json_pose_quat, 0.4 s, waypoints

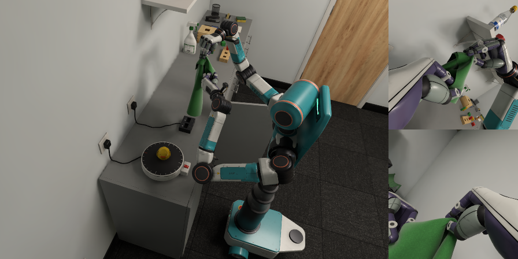R 529 -191 1366, 29 57 -77, 35 68 64, 0, tips 15 38 122, 23 49 119, 6 50 123, -8 29 64, -17 31 56. L 458 -176 1290, -9 -100 1, -100 9 0, 0, tips 16 -45 123, 21 -58 122, 4 -51 125, -12 -48 119, -28 -50 106. Camera 303 941 2086, 13 -66 -74, -95 -28 9
{"right": {"position": [0.529, -0.191, 1.366], "rotation": [0.081, 0.219, 0.914, 0.332], "gripper": 0.000, "thumb": [0.015, 0.038, 0.122], "index": [0.023, 0.049, 0.119], "middle": [0.006, 0.050, 0.123], "ring": [-0.008, 0.029, 0.064], "little": [-0.017, 0.031, 0.056]}, "left": {"position": [0.458, -0.176, 1.290], "rotation": [0.524, 0.477, -0.519, 0.478], "gripper": 0.000, "thumb": [0.016, -0.045, 0.123], "index": [0.021, -0.058, 0.122], "middle": [0.004, -0.051, 0.125], "ring": [-0.012, -0.048, 0.119], "little": [-0.028, -0.050, 0.106]}}

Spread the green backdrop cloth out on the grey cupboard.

{"right": {"thumb": [0.022, 0.080, 0.094], "index": [0.018, 0.030, 0.109], "middle": [0.003, 0.026, 0.108], "ring": [-0.008, 0.029, 0.063], "little": [-0.017, 0.031, 0.057]}, "left": {"thumb": [0.015, -0.048, 0.122], "index": [0.021, -0.052, 0.120], "middle": [0.004, -0.048, 0.123]}}
